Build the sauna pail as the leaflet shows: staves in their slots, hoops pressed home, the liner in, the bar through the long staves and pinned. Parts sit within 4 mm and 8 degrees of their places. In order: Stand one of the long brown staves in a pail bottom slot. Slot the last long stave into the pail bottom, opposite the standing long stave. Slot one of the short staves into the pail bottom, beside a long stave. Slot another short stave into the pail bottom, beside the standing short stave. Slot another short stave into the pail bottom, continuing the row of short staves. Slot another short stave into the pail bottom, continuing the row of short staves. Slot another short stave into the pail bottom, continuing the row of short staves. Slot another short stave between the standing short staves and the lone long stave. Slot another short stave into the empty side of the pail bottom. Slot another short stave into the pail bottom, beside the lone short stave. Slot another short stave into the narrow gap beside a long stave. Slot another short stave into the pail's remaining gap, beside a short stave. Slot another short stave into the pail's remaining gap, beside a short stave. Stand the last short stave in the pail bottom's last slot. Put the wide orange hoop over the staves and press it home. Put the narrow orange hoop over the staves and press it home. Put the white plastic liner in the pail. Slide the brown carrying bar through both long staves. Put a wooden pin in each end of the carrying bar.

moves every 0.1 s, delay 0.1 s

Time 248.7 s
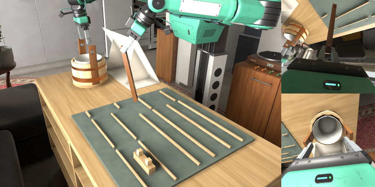C527 R425576553509599504450501587110e462511637 L485560455445582515486509401019e606525459

R503511499500499500500 L497502506528471489500
R502507499 L495506509527472488500
L494510512527472487500
R501502502 L493513515526472486500
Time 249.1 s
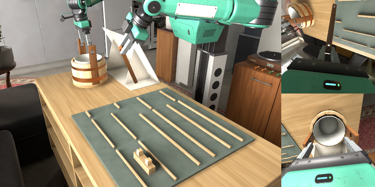C527 R426581551509599505448500585110e462513635 L482561457449581529537551422019e601524459

L492515518526473484500
L492516519526473483500e487501501
L492517519525473481500e485503501
L493516519525473480500e486505501
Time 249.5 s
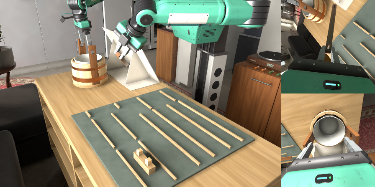C527 R426581551509599505448500585110e462513635 L479568464454578541574560470019e596524459

L493518519524473479500
L493517519523474479500
L493517520523475477500
L491516520522476477500
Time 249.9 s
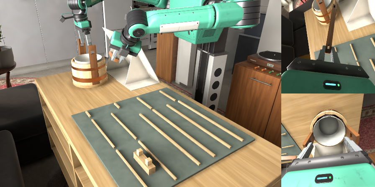C527 R426581551509599505448500585110e462513635 L475575471459575552591534523019e589524460

L489520522518481481500
L489522522513486486500
L491518519507492492500
L494511514
